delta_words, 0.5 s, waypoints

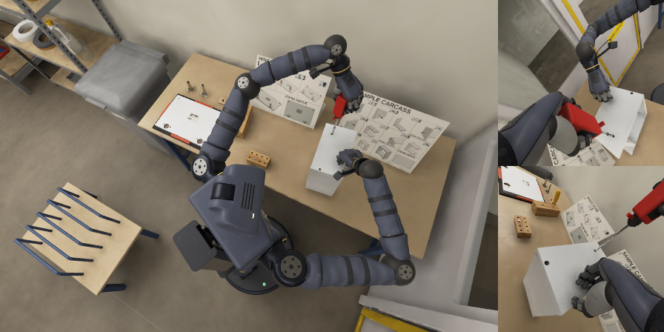R 277 1008 421, 1 100 1, -22 0 98, 21, tips 15 29 124, 21 65 125, 4 65 125, -13 66 122, -28 68 109. L 257 813 585, 0 100 3, -60 -2 80, 35, tips 15 -22 124, 19 -72 125, 4 -72 125, -12 -63 121, -28 -83 110. Base. Camera 1282, -10 91 40, 99 11 0

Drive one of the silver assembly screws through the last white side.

R right 1 down 20 near 1 tipleft 1 open 3t503498501i500499500m500500500r500500500l500500500 L right 3 down 8 away 3 tipaway 0 close 15t503454479i502530489m501519494r500502499 B500500500
